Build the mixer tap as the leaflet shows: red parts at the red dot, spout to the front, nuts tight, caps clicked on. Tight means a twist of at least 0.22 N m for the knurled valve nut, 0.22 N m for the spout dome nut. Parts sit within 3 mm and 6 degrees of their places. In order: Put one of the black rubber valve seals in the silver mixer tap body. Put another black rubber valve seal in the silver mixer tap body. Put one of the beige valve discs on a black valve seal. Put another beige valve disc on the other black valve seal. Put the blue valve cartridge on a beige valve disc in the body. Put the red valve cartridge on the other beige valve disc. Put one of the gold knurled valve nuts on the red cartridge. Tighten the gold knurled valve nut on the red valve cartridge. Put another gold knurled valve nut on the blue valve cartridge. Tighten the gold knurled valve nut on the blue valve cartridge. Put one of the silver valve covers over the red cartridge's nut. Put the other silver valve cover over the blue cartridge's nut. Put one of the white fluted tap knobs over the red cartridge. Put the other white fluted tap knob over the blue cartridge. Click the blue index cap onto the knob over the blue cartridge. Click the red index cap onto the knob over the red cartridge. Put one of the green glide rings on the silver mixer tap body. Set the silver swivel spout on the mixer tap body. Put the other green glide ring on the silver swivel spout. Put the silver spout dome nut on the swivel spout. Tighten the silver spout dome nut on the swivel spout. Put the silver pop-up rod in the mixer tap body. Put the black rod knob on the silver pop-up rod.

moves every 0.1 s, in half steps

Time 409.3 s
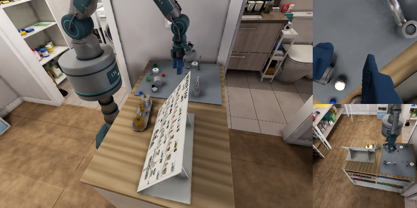C544 R521623433501600501527500404049e456491453

hold
R498498499500500500537
hold
hold
hold
hold
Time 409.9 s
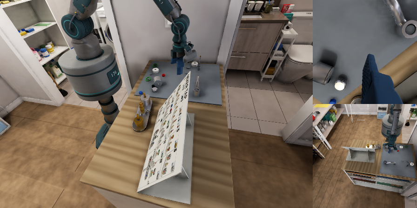C544 R521623433501600501527500404086e456491452

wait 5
R501498502
hold
R501498502
hold
hold
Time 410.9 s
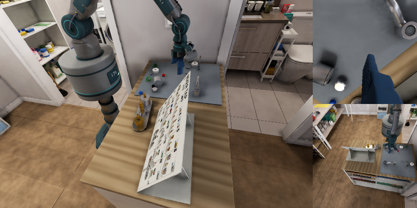C544 R522623433501600501527500404086e456491453

R496498501500488500481
R493498502501476498500
R489498503502470494500
R486500503503470491500
R480502506506472485500
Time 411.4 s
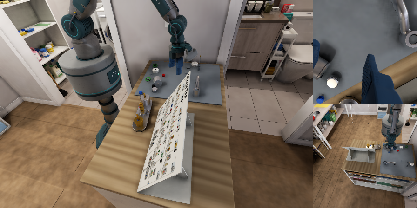C544 R520624434504600502545500411067e454490452

R476502508510472485500
R474502508512470484500
R476504508512470484500
R474504508514470483500
R474506510515470484500
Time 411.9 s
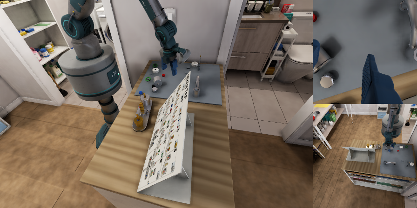C544 R513625436517597517569500428067e449486448

R475508510515470484500
R476510510516470487500
R475512509516470488500
R478512508518470488500
R479512508518470487500
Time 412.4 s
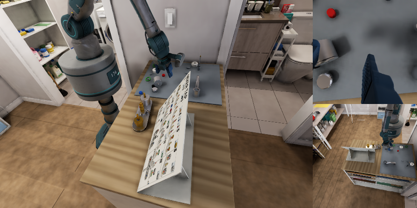C544 R507629438521591536586500449067e448489440

R478514510519470488500
R478514510520470491500
R478516509519470493500
R480516509519470494500
R480518509519470495500
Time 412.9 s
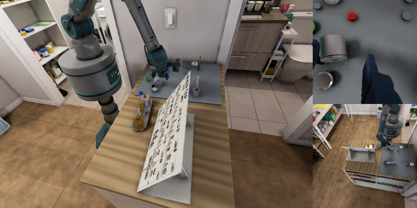C544 R502633440515581556597500474067e451497431

R480518510520470496500
R480516509519470495500
R481512508518470497500
R485510506514470500500
R488506505508470502500
